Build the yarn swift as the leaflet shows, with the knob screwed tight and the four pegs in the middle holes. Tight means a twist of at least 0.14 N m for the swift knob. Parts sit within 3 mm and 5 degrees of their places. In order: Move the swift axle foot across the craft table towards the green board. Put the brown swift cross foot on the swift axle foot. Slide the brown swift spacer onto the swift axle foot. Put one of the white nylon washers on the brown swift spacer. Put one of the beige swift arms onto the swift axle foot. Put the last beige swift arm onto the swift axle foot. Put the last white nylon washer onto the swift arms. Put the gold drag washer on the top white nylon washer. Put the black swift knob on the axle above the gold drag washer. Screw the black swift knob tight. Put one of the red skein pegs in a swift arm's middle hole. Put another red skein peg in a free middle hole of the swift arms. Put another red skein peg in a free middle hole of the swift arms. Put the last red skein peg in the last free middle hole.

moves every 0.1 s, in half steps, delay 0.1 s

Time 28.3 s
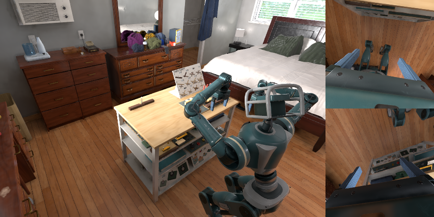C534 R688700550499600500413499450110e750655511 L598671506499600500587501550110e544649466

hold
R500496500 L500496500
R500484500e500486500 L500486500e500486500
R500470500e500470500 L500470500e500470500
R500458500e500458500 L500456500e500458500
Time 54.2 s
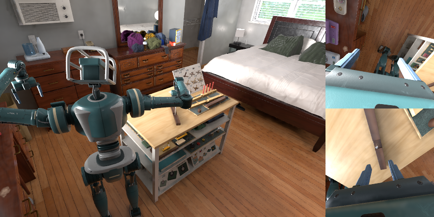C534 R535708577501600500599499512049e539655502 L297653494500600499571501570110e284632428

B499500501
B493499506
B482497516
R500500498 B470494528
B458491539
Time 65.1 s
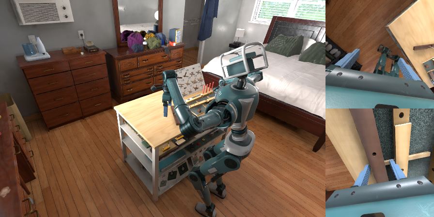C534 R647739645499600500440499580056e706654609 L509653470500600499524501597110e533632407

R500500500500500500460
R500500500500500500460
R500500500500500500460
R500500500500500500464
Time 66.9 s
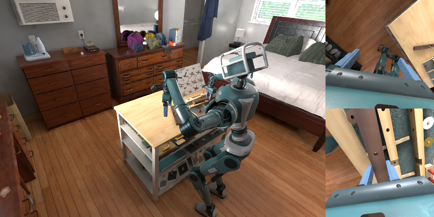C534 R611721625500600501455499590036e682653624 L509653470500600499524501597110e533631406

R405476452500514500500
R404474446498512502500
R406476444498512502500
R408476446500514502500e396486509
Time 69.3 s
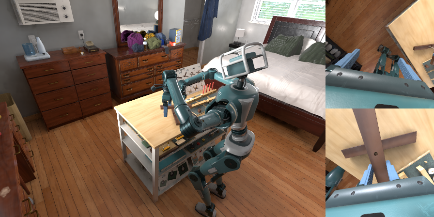C534 R543722588500600500487500599036e611654619 L509653470500600499524501597110e533631407

R500506498
R500504500
hold
hold
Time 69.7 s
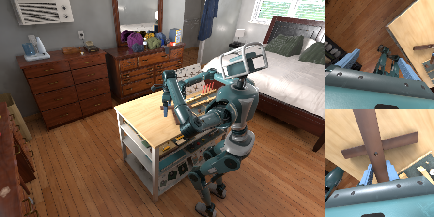C534 R543723588500600500487500599036e611655618 L509653470500600499524501597110e533631407

hold
R502506500508500501500
R502510498514500503500
R500510496512500501500
R500506498
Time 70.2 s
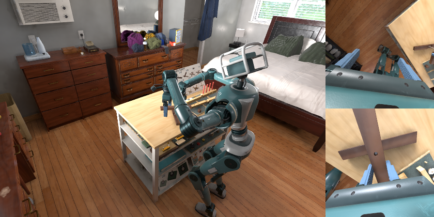C534 R543724587498600507487493599036e610655618 L509653470500600499524501597110e533631407

R498504502498500500500
R498502506494500500500
R500502504492500499500
R500502500490500499500
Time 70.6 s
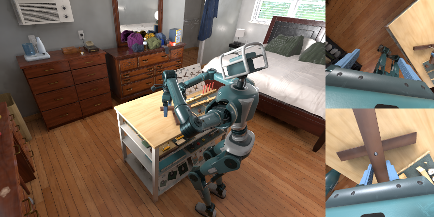C534 R543725588499600505487495599036e610656618 L509653470500600499524501597110e533631407

R500502498492500501500
hold
hold
R500498500
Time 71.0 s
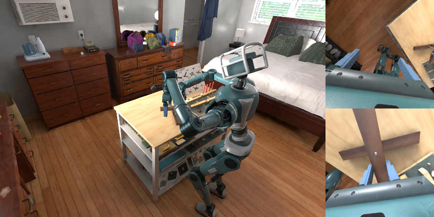C534 R543725588499600501487499599036e611656618 L509653470500600499524501597110e533631407

R500502500
R500518500
R502538502
R500548502
R500546502
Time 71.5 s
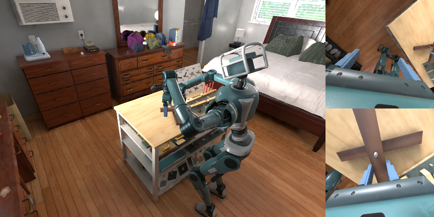C534 R543731588499600500487499599036e611660618 L509653470500600499524501597110e533631407

R498542502
R498538502
R498528500500500500500
R500516500
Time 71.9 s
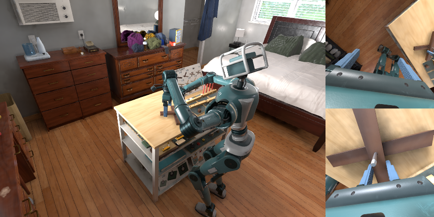C534 R543740588499600500487499599036e610664617 L509653470500600499524501597110e533631407

R500506500
hold
hold
hold
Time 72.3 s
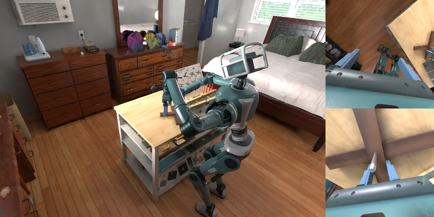C534 R543741588500600500487499599036e610665616 L509653470500600499524501597110e533631407

R500508498
R500514498
R500512500
R500504500
hold
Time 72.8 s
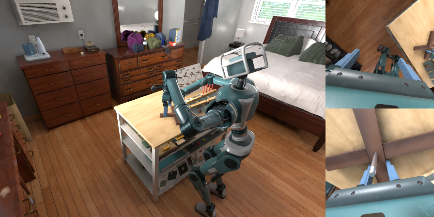C534 R543743588500600501487499599036e609666616 L509653470500600499524501597110e533631407

hold
R500500500500500500514
R500500500500500500513
hold
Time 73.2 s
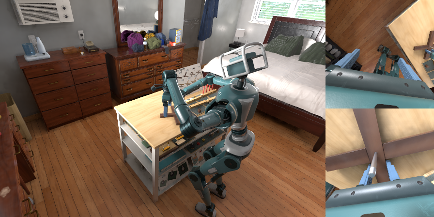C534 R543743588500600501487499599046e609666616 L509653470500600499524501597110e533631407

hold
R506480502
R516446505
R529436508500508500500e530458524
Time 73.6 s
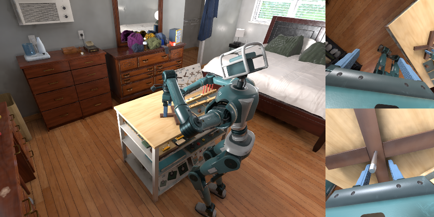C534 R544738588500600501487499599049e611663618 L509653470500600499524501597110e533631407

R543460511500522500500
R559484514500534500504
R573490517500538498500
R580486521500538498500
